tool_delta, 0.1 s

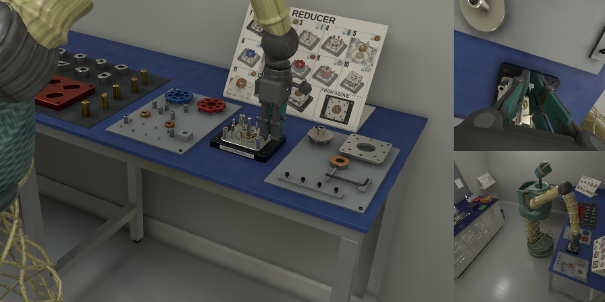R 143 669 1277, 0 100 0, -47 0 -88, 11. Base. Camera 722, 2 50 87, 100 -5 0

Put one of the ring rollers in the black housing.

R499499505500500500514
